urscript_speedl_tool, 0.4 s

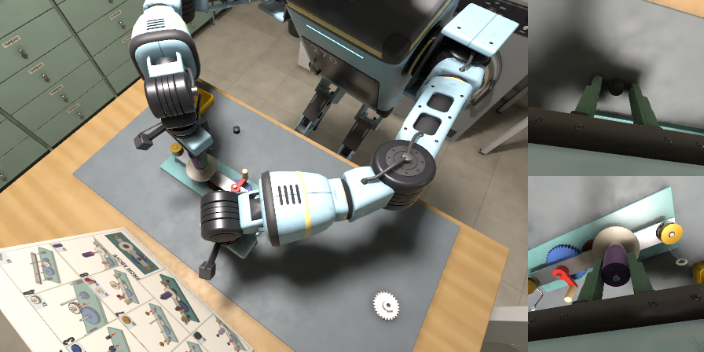R -162 567 337, 0 100 0, -72 0 70, 33. L -74 652 147, 0 100 0, -82 0 57, 40. Base. Camera 676, 0 89 45, 100 0 0

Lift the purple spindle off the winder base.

speedl(in_tool([-0.001, 0.003, -0.135, 0.00, 0.00, 0.00]), a=5) # right
rq_move(202) # right
speedl(in_tool([-0.003, 0.001, -0.014, 0.00, 0.00, 0.00]), a=5) # left
rq_move(162) # left
set_base([0.000, 0.000, 0.000])
